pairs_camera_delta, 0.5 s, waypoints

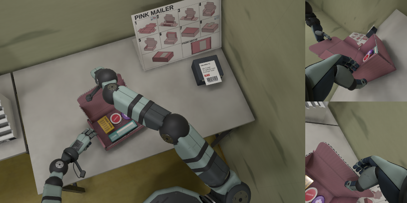R -205 -70 1175, 5 41 91, -55 -75 37, 40, tips 13 13 105, 18 65 105, 4 66 105, -10 66 102. L -265 164 1290, 24 -10 97, -47 86 20, 36, tips 13 -15 104, 18 -64 105, 3 -64 105, -11 -64 102. Base. Camera 2143, 0 -33 -95

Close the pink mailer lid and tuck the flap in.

R: position x=+2 y=-3 z=-8 rotation rx=+0.0 ry=+0.0 rz=-0.1 grip=-14 thumb thumb_x=+0 thumb_y=+8 thumb_z=+0 index index_x=+0 index_y=-8 index_z=+0 middle middle_x=+0 middle_y=-8 middle_z=+0 ring ring_x=+0 ring_y=-8 ring_z=+0 | L: position x=+0 y=+7 z=+14 rotation rx=-2.1 ry=-1.1 rz=-0.1 grip=-15 thumb thumb_x=+0 thumb_y=-1 thumb_z=+0 index index_x=+0 index_y=+9 index_z=-1 middle middle_x=+0 middle_y=+1 middle_z=+0 ring ring_x=+0 ring_y=+0 ring_z=+0 | base forward=+0 left=+0 turn_left=+0.0
